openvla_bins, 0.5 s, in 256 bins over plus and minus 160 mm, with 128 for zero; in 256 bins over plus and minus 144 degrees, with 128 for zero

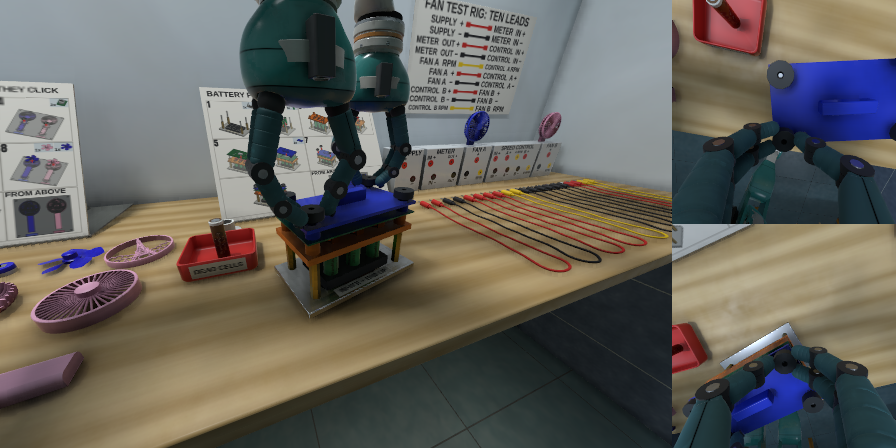R 50 -74 339, -1 90 43, 99 -4 10, 17, tips 0 -18 145, 12 16 146, -12 15 146. L -25 -19 221, 1 91 42, 88 -21 43, 16, tips 0 19 145, 12 -13 146, -12 -16 146. Head -6 25. Camera 202, 0 -91 -42

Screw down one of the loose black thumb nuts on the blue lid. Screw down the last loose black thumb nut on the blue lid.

128 128 128 128 180 152 3 128 128 128 128 128 128 128 128 128 129 128 128 128 180 152 3 128 128 128 128 128 128 128 128 128 128 128
